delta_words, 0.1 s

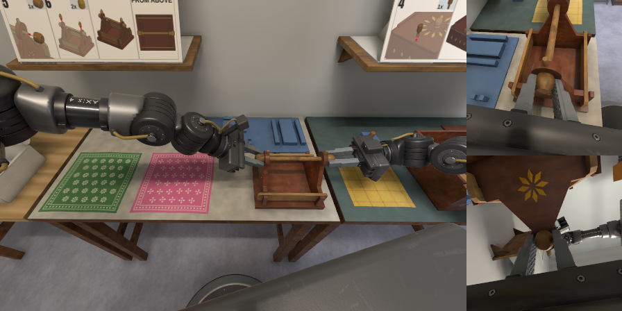R 275 412 334, -98 18 1, -1 0 -100, 25. L 70 410 335, 78 61 17, 0 26 -97, 24. Base. Head -15 50. Camera 548, 0 77 64, 100 0 0

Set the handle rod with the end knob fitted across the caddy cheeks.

R right 3 tipaway 0 close 9 L left 3 down 1 tipaway 0 close 10 E500500
